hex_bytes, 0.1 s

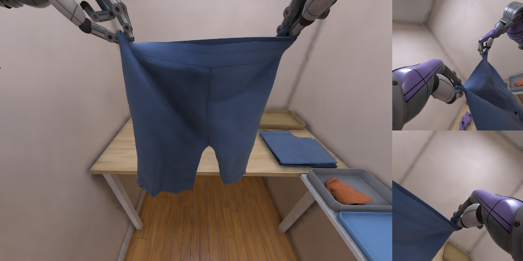R 171 9 320, -6 79 61, -7 -62 78, 0, tips 12 43 125, 24 52 126, 1 52 126, -10 43 56. L -141 12 320, 53 79 31, -68 62 -40, 0, tips 17 -44 122, 24 -57 125, 5 -54 125, -10 -43 56. Base. Head 0 36. Camera 1342, 0 58 81, 100 0 0

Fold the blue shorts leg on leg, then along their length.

800800800800800800FFF800800800800800800800800800800800800800800800800800800FFF800800800800800800800800800800800800800800800800800
